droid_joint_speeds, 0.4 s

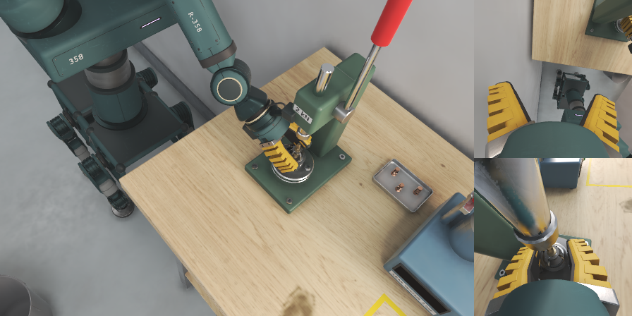R joints -41 66 -34 88 -23 -15 33, 720 76 85, 74 27 -61, 35 -94 0, 40. L joints 7 17 1 87 -21 75 -1, 533 329 316, 0 0 -100, 0 -100 0, 87. Torso joints 156. Camera 918 -307 730, -35 38 -86, 66 75 6

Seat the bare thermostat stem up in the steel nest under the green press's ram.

[0.00, 0.04, -0.01, -0.01, 0.03, -0.03, 0.00, 0.60, 0.00, 0.00, 0.00, 0.00, 0.00, 0.00, 0.00, 0.00, 0.000]
